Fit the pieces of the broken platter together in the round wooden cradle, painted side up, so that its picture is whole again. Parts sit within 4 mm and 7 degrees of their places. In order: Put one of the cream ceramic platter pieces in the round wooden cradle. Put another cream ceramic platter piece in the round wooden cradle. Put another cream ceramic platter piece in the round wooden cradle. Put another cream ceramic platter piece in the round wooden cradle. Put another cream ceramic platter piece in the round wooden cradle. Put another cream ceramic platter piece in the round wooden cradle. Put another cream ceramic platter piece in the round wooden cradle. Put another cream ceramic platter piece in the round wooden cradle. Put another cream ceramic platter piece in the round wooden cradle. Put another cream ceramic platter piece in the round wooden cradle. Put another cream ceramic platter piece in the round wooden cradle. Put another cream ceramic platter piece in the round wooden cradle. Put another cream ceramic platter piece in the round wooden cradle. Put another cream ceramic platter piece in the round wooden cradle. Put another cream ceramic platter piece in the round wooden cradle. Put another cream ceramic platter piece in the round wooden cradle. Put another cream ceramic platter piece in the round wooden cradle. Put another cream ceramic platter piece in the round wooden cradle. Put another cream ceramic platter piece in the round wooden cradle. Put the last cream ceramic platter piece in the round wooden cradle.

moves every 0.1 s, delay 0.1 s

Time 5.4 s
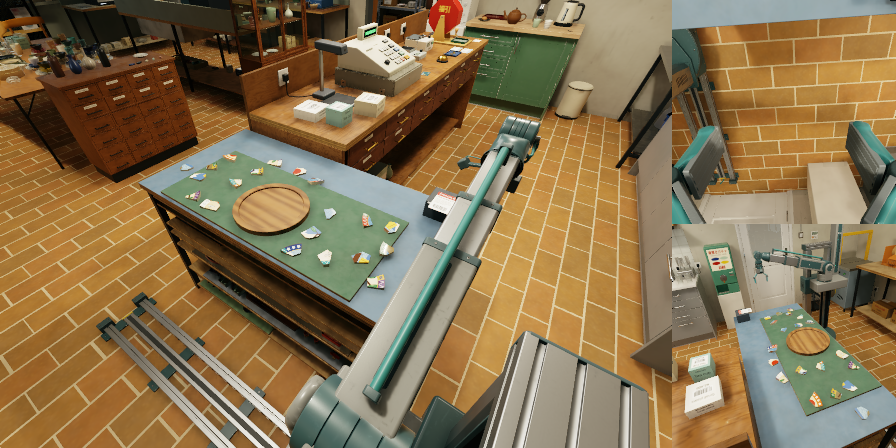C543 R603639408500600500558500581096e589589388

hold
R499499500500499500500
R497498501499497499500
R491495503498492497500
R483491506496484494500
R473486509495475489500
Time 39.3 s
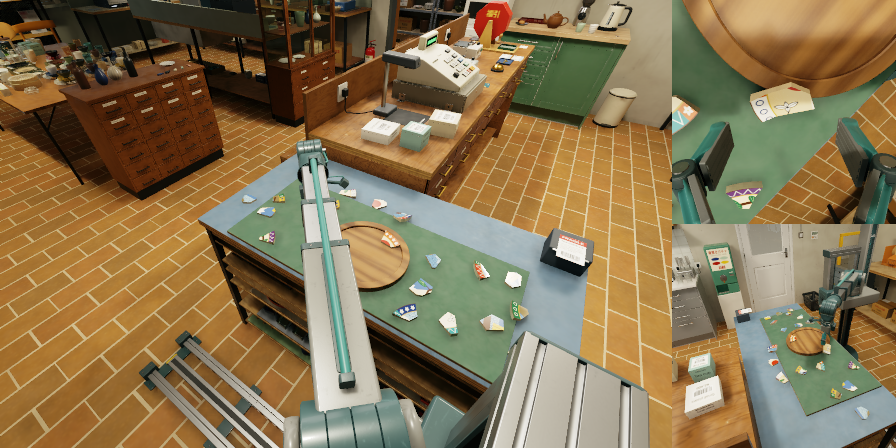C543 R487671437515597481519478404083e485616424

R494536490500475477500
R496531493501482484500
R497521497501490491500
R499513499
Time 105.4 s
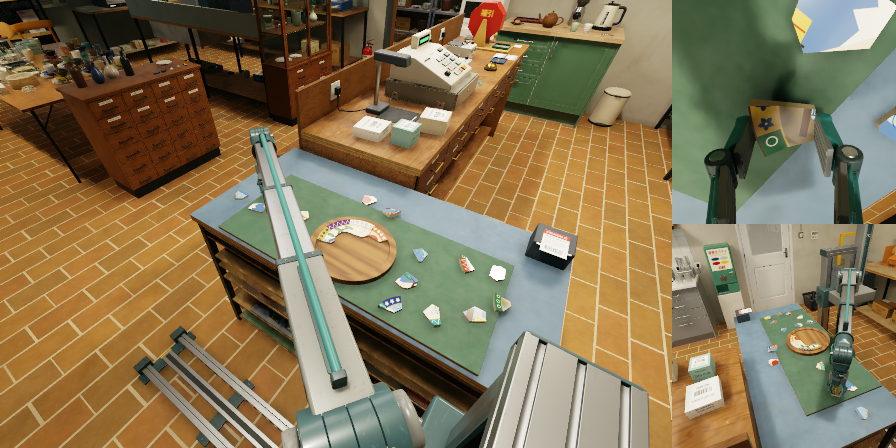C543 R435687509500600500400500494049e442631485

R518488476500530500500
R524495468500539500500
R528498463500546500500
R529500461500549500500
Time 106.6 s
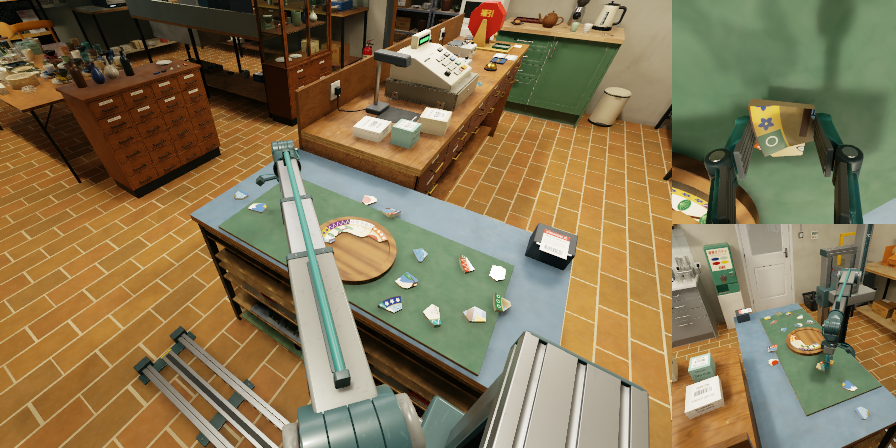C543 R461683473500600500492500600049e466626450

R530499460500551500500
R530500459500551500500
R530500459499551500500
R530500459499551500500
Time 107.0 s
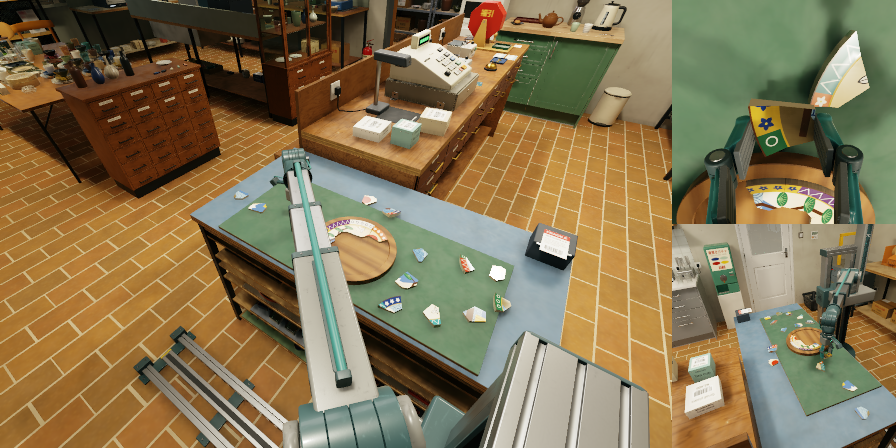C543 R472683459500600500550500587049e476626436

R530500460500551500500
R529500460500551500500
R529500460500551500500
R529500461500549500500
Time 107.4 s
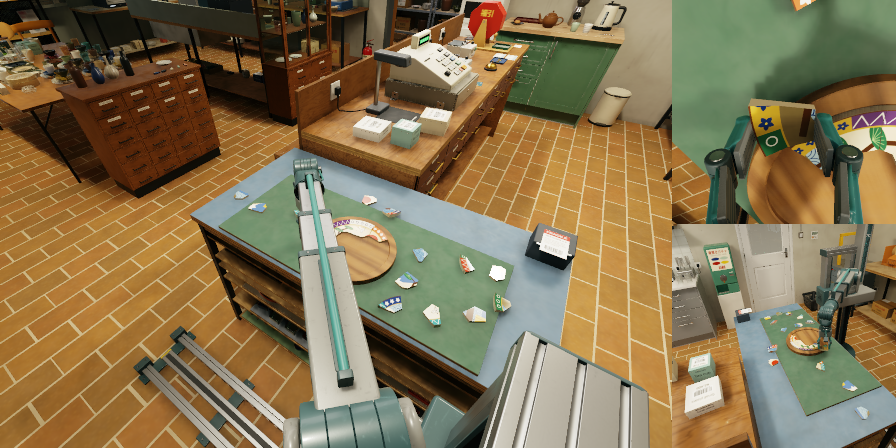C543 R482683446500600500590500543049e485626422

R526501464500544500500
R522503470500538500500
R515504479500527500500
R509504488499516500500
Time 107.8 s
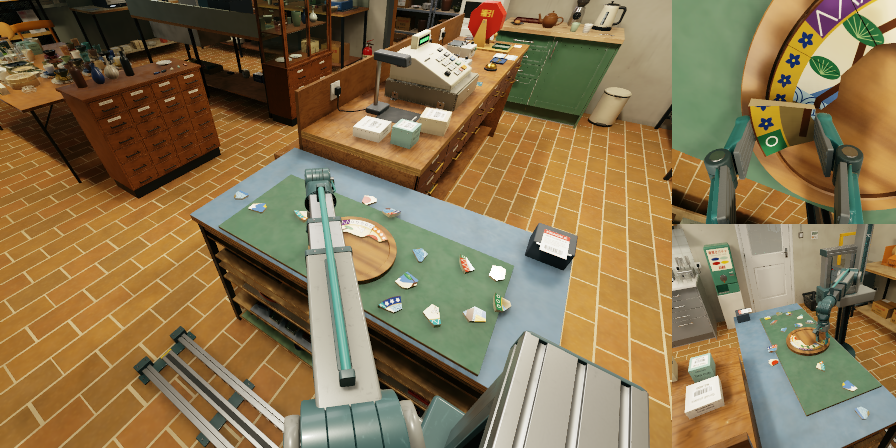C543 R490683434500600501600500494049e493626410

hold
hold
R501501500500501500500
hold
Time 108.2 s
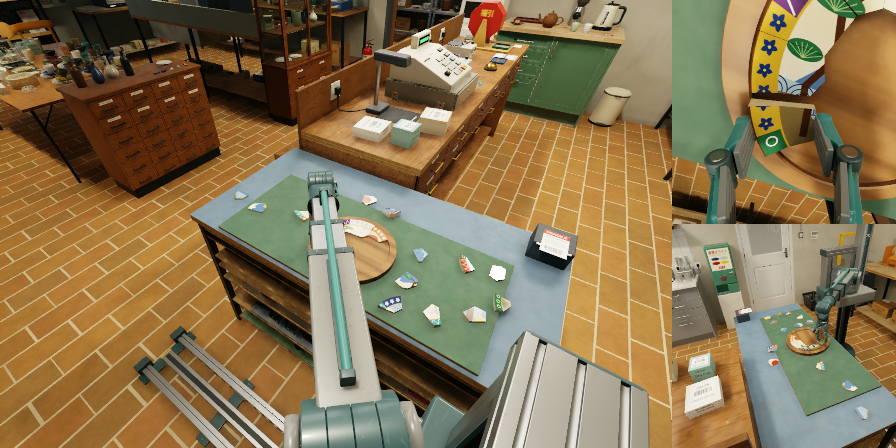C543 R492684432500600500599500485049e495627407

R500500500
hold
R500501499
R500503499
R500505500
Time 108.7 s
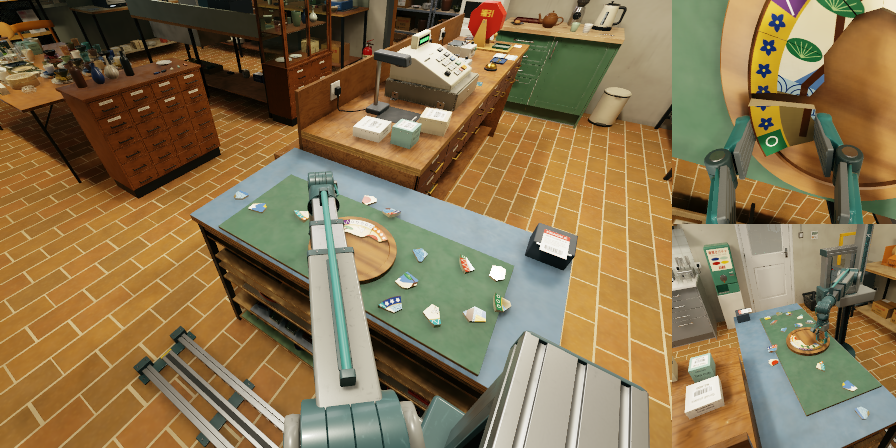C543 R492684432500600500599500484049e495627407

R500506500
R500507500
R500507500
R499506501
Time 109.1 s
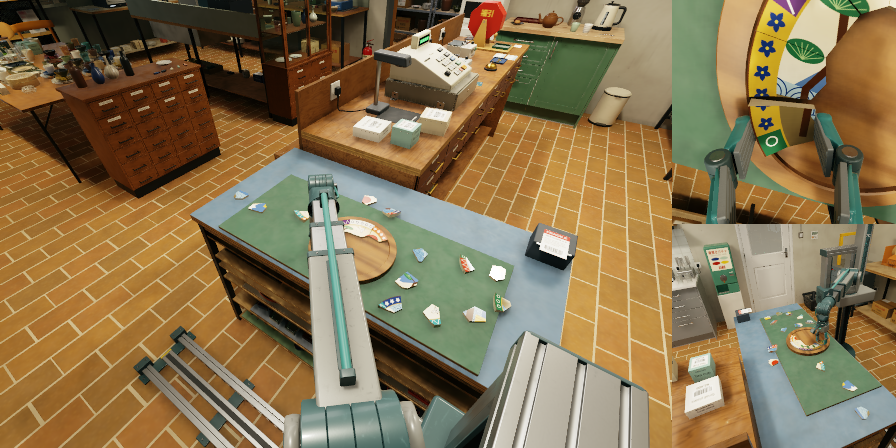C543 R492686432500600500599500484049e495629407

R498505502
hold
R499502501
R500501500500500500514
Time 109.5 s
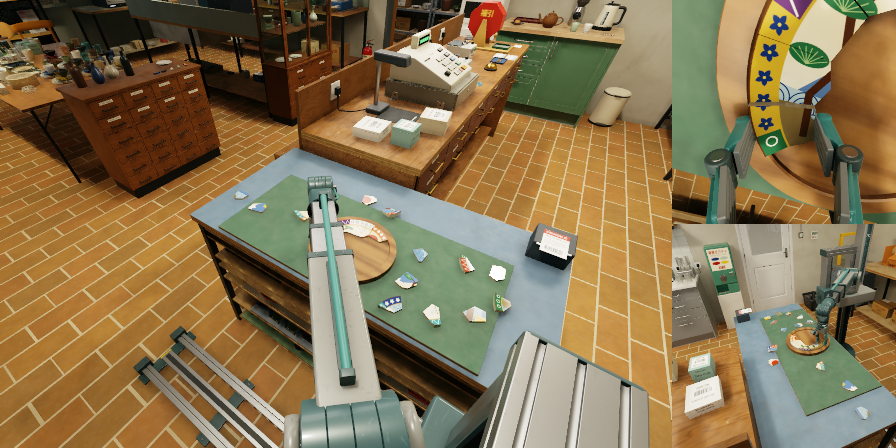C543 R492688432500600500599500484049e495631407

R500500500500500500507
R500500500
hold
hold
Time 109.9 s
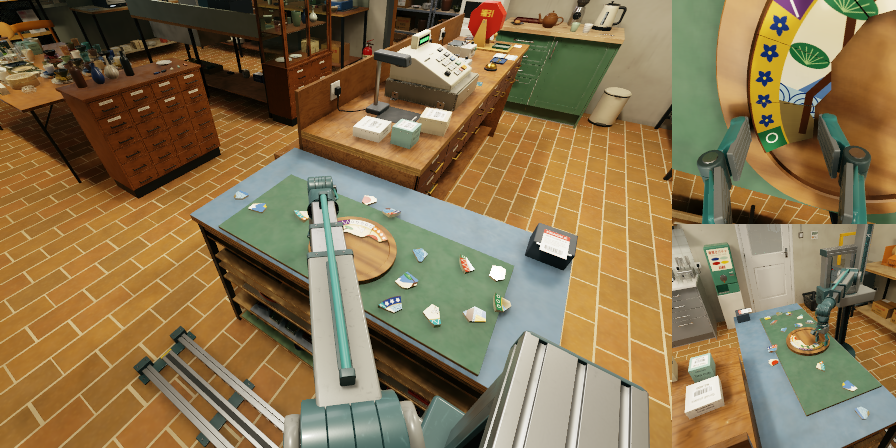C543 R491688432500600500599500484056e494631407

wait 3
R500496500
R500491500
R501484499
R504481498500498500519
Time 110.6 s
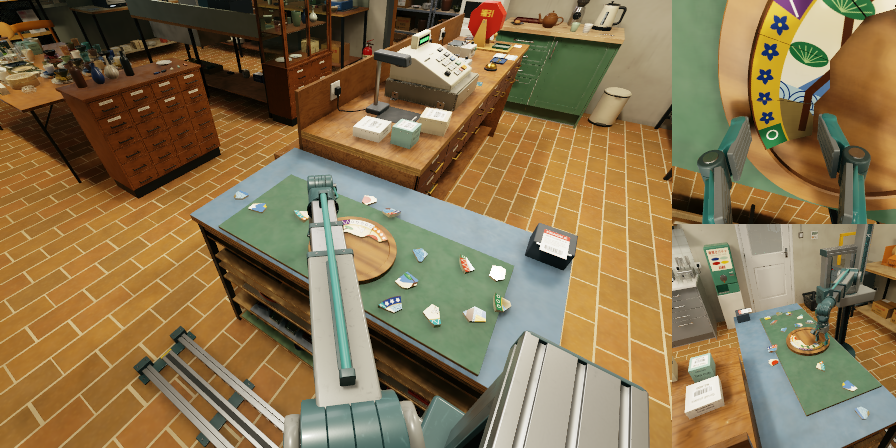C543 R491687432500600500599500484056e494630407

R514484493500495500500
R526490487500490500500
R542496479500485500500
R554498472500480500500
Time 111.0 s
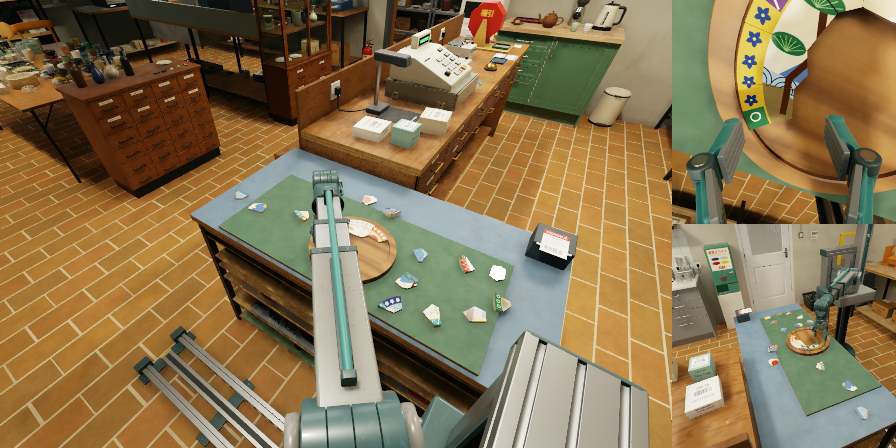C543 R497682430500600500600500492072e498625405

R563500468500477500500
R567500465500475499500
R569500465500475499500
R569500464500474499500
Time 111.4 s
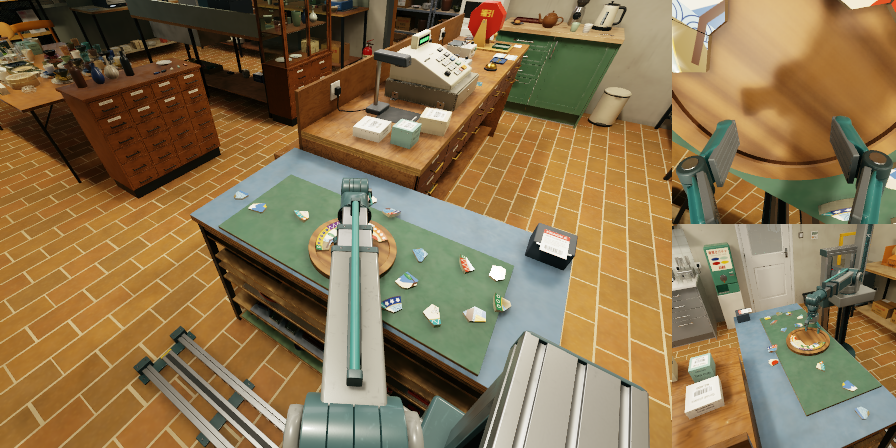C543 R518682419499600500598501518075e514625395

R569500465500474499500
R568500465500474499500
R566502467500476499500
R561504469500478499500
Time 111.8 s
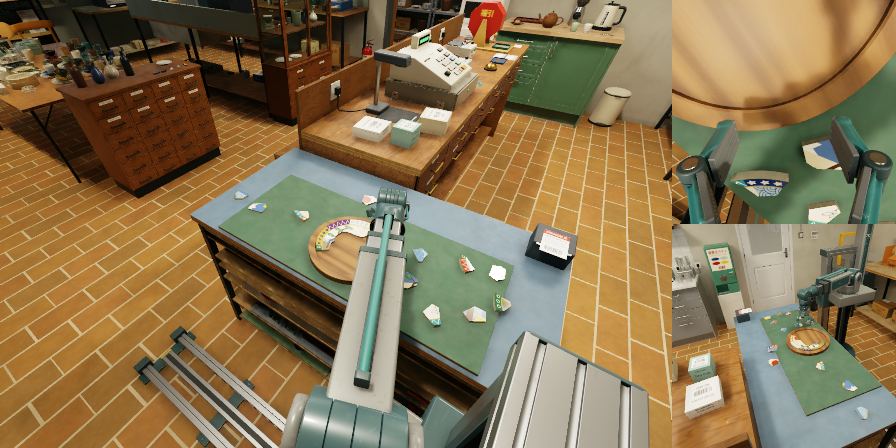C543 R541682407499600501588500547075e533625384

R548510476499483499500
R533514483499488499500
R518515491499493499500
R508512496
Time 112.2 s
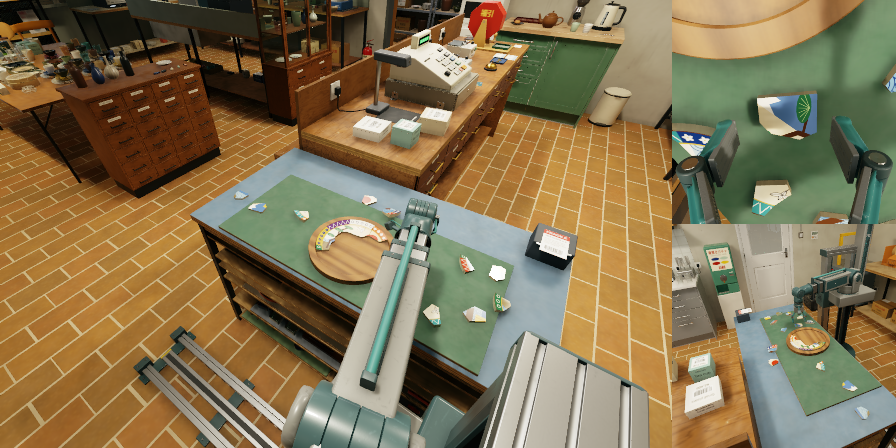C543 R557685399499600500578500563075e547627376

R503506499
hold
hold
hold
R500504500
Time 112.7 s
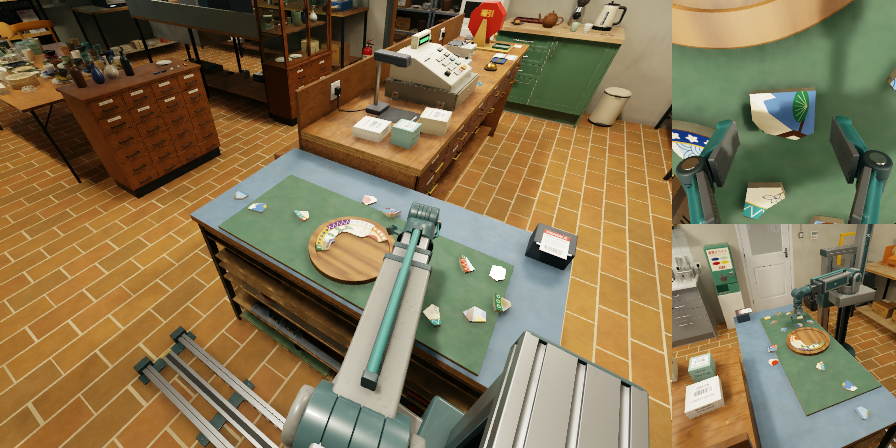C543 R558687399500600500577500564075e549630376

R500509500
R500513500
R500515500500500500491
R500512500
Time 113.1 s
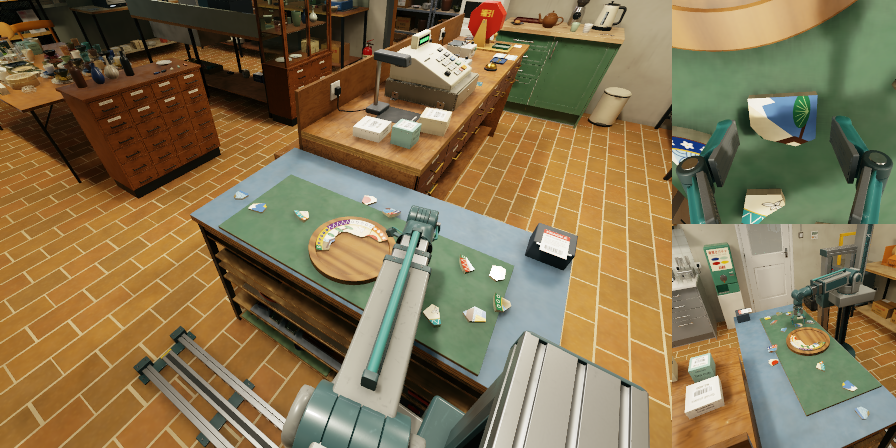C543 R558690399500600500577500564075e549632376

R500509500
R500505500
hold
hold
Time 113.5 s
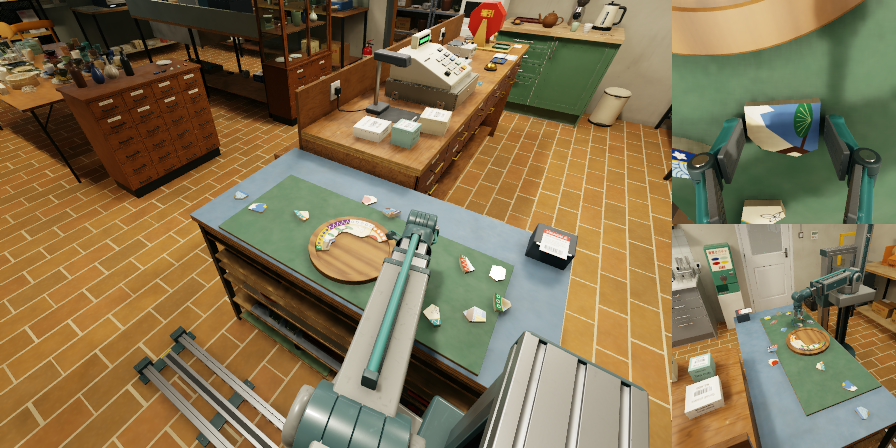C543 R558693399500600500577500564066e549634376

R500500500501500500486
hold
hold
hold
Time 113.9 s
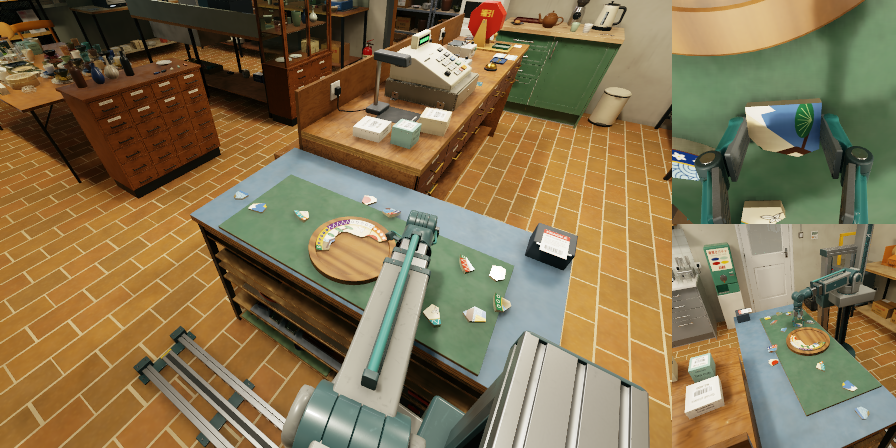C543 R558693399500600500577500564058e549634375

hold
R500500500500500500493
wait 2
R500497500
R500492500
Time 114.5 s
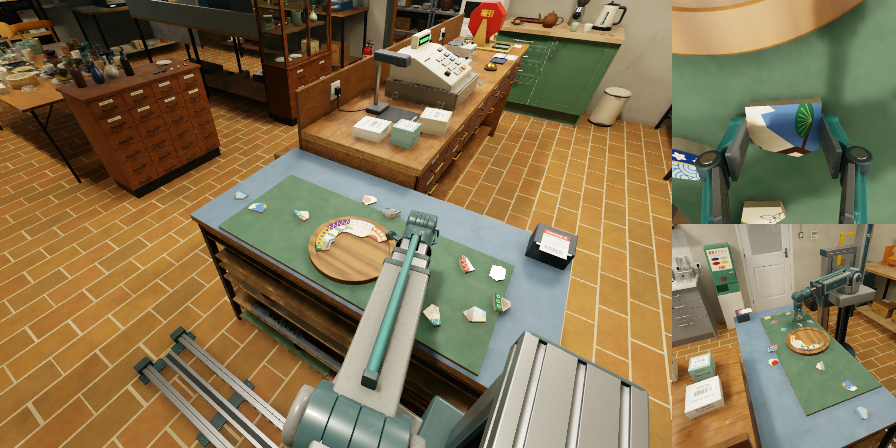C543 R558693399500600500577500564058e549634375

R499482500500501500500
R498474501500503500500
R494474505500510500500
R489480510500518500500
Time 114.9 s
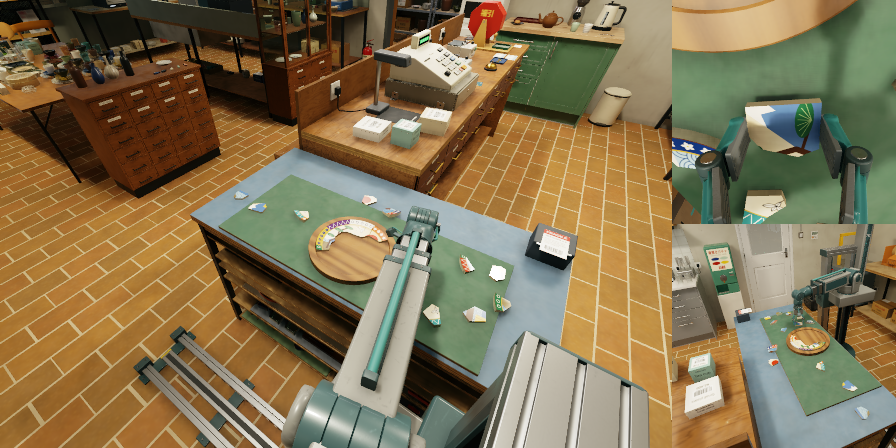C543 R558688399500600501577500563058e548630375

R482489517500530500500
R476496522500539500500
R472499526500546501500
R471500527500549501500
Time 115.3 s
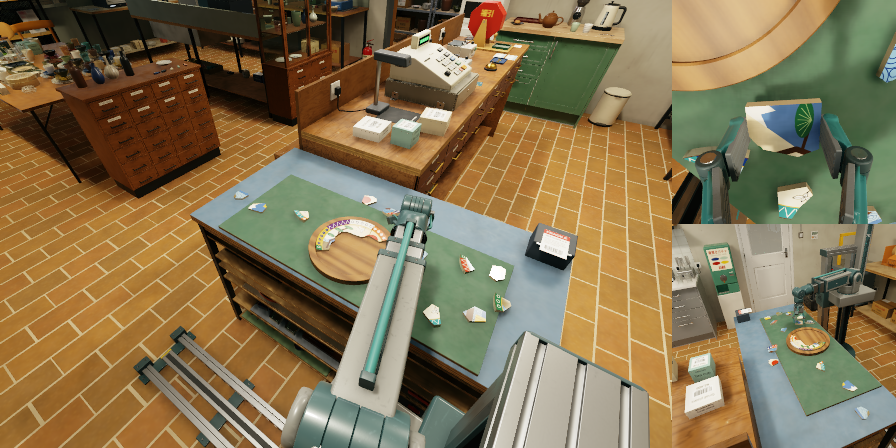C543 R554683402501600500590499544058e544626379

R470500528500551501500
R470500528500551500500
R469500528500551500500
R470500528500551500500
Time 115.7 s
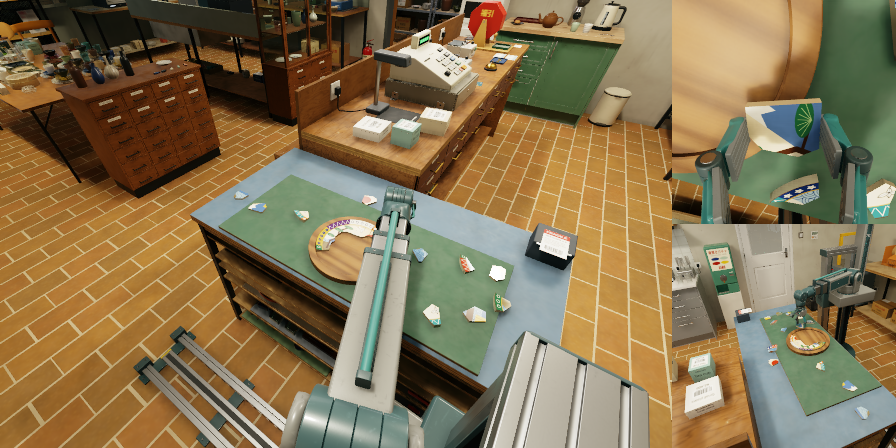C543 R543683413500600500598500481058e536626388

R470500528501551500500
R470500528501551500500
R470500528501551500500
R470500527500552501500
